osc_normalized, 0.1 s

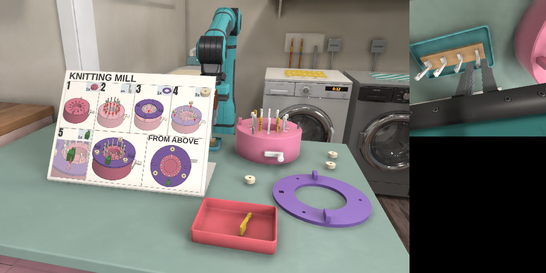R 546 28 90, 0 0 -100, 0 100 0, 14. Camera 1497 213 399, -92 -20 -35, -21 98 1

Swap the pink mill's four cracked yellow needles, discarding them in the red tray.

[0.001, 0.005, -0.010, 0.000, 0.000, 0.000, 0.74]
